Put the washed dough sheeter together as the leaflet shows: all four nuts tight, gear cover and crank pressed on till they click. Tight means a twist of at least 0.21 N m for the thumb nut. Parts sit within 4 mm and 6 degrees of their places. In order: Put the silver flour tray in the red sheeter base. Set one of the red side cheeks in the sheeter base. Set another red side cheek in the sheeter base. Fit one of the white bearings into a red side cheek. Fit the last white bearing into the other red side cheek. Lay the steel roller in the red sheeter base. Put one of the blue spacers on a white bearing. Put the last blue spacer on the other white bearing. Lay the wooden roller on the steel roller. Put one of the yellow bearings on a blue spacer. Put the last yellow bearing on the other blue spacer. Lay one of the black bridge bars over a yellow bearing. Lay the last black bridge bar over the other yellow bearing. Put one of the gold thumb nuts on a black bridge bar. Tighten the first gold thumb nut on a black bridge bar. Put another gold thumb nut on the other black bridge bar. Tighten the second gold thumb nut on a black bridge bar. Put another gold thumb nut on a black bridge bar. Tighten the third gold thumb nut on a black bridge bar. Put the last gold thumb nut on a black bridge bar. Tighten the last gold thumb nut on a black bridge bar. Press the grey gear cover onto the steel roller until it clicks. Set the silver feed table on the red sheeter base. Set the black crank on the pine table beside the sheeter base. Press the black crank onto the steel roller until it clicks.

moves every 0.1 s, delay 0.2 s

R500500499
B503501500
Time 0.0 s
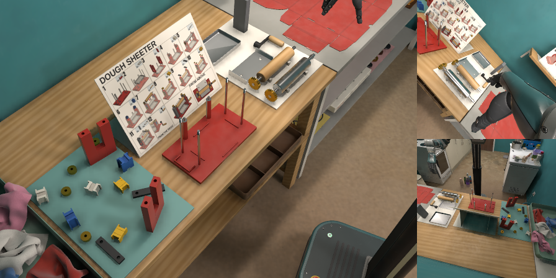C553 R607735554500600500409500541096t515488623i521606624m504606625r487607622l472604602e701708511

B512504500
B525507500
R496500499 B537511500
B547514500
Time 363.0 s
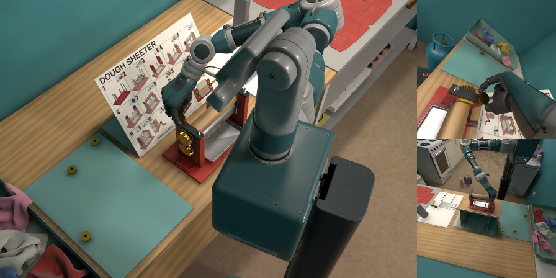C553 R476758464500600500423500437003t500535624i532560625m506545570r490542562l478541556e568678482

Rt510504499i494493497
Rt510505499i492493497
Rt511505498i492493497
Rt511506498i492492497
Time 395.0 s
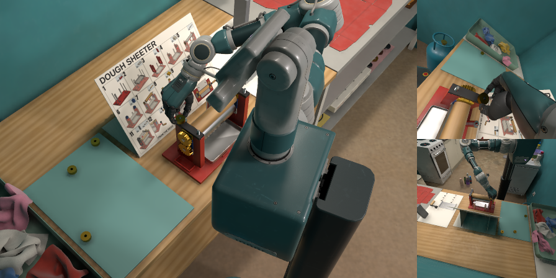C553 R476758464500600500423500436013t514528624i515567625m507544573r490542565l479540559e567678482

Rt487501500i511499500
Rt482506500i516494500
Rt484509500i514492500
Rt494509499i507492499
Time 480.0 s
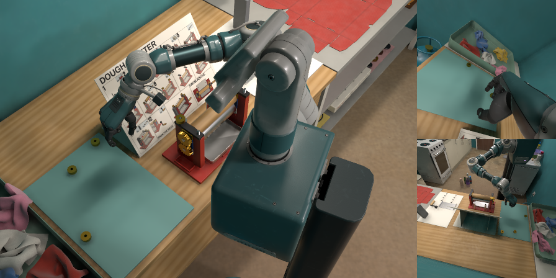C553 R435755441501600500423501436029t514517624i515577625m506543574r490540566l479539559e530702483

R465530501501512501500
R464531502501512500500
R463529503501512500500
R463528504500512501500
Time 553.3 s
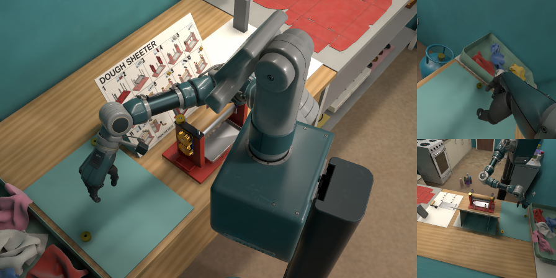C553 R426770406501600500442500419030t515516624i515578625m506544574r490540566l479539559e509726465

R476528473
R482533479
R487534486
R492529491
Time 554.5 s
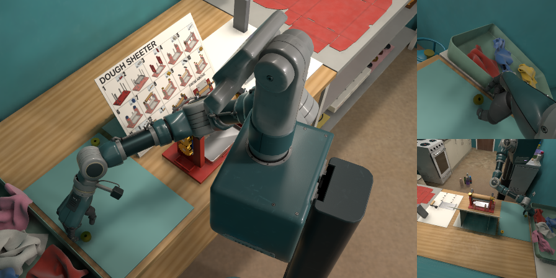C553 R410793389501600500442500419030t515516624i515578625m506544574r490540566l479539559e494735445

R500503497
R500506496
R499508497
R499509498
R500509497
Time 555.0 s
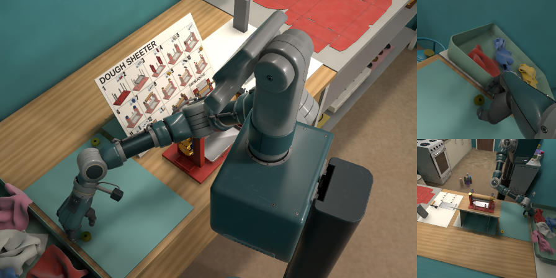C553 R410795389501600500442500419030t515516624i515578625m506544574r490540566l479539559e494735445

R500510497
R500509496e497500497
R500507497501500500500
R500504498
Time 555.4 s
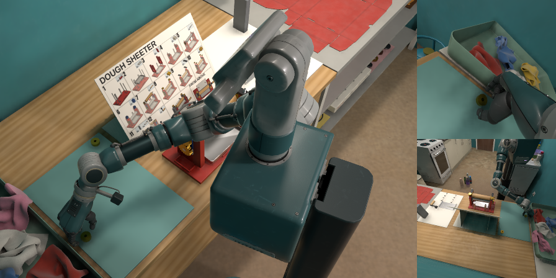C553 R409799388501600500442500419030t515516624i515578625m506544574r490540566l479539559e494736443

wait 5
R501500499
hold
hold
hold
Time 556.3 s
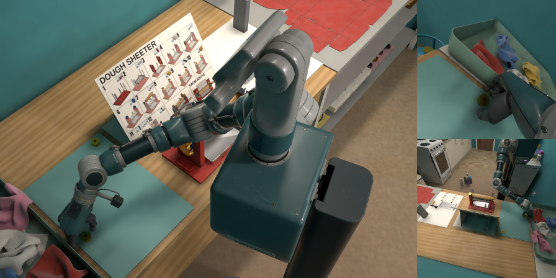C553 R409800388501600500442501419030t515516624i515578625m506544574r490540566l479539559e493736442

R502500500500500501500i500499500
R502500502t501505500i501494499m500500499r500500499
Rt500502500i500498500m500500501r499500500
R501499500t500504500i500495500m500500501
Rt500504500
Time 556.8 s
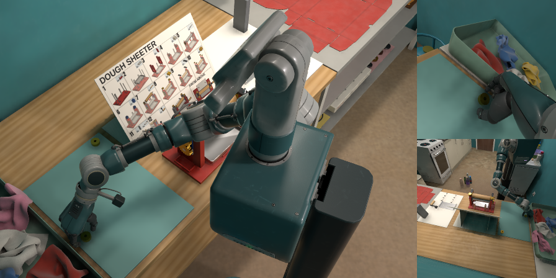C553 R410800389500600500442500419026t515518624i516574625m506544574r490540566l479539559e494736443

Ri500495500
Rt500504500i500496500r501500500
Rt500503500i500496500
Rt500503500i500495500
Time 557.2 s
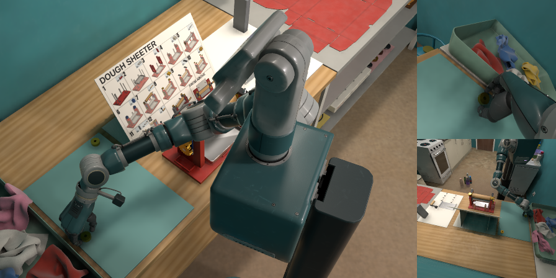C553 R410800389500600500442500419020t515522624i515571625m506544575r490540566l479539559e494736443

Rt500503500i500495500
Rt500504500i500495500
Ri499500500
Ri500496499m500500499
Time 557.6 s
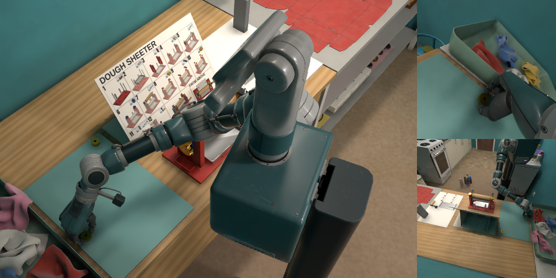C553 R410800389500600500442500419014t515525624i515566626m506544575r491540566l479539559e494736443

Rt500508498i501490497m500500497r499500498l500500498
Rt501513496i502485495r500500497
Rm500500497r500500497l501500497
Rt501514496i502486496m500500497r500500497
Rm500500497r500500497l501501498
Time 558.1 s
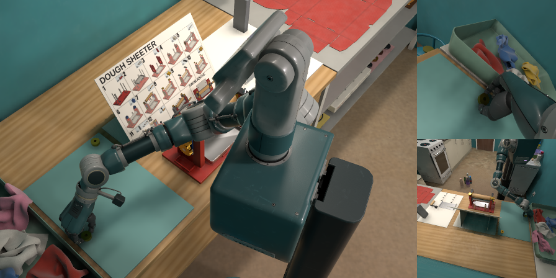C553 R410800389500600500442500419013t515526624i515564625m506544572r490540564l479539558e494736443

Rm500500497r500500497l500500498
hold
Rt501514497m500500497r500500497l500500498
hold
Rm500500497r500501498l500501498
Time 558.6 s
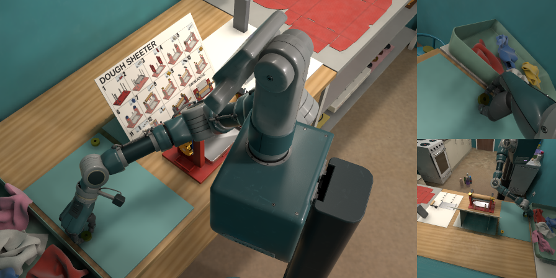C553 R410800389500600500442500419013t515526624i515564625m506544568r490540560l479540555e494736443

R501496499
R502489500m500501497r499501499l500501499
R504479502
R505470504r500501499l500501499
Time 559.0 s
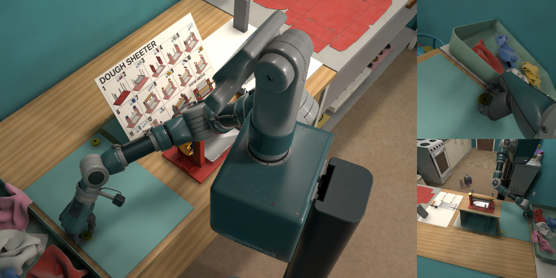C553 R410800389500600500442500419013t515526624i515564625m506544565r491540558l479540552e494736443

R509465508500499500500
R515465512500497500500
R523469516500495500500r499501499
R528473518500493500500
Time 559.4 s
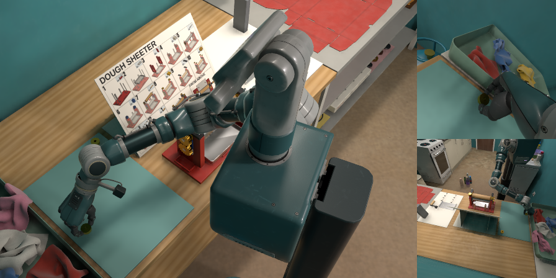C553 R412789391500600500442500419013t515526624i515564625m506545563r490542557l478542551e496734449

R531476520500492499500
R533477522500492499500
R533476523500492499500
R534475523500492499500
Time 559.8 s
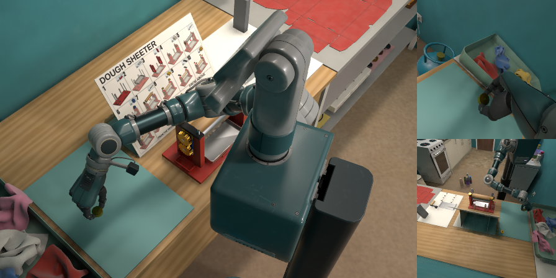C553 R422778398499600500449500414013t515526624i515564625m506545563r490542556l478542551e504729459

R534475523500492499500
R535477523500492499500
R535478523500492500500
R535478521500492499500
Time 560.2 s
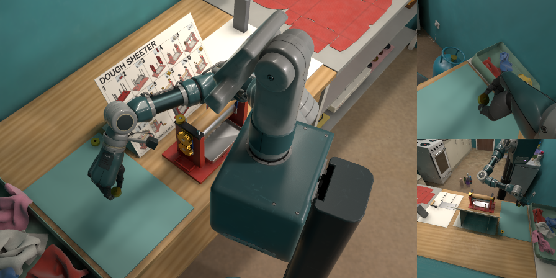C553 R434770407500600500457500409013t515526624i515564625m506545563r490542556l478542551e514723469

R535478521500492499500
R535478522500492499500
R535478523500492499500e532474515
R534478522500492499500
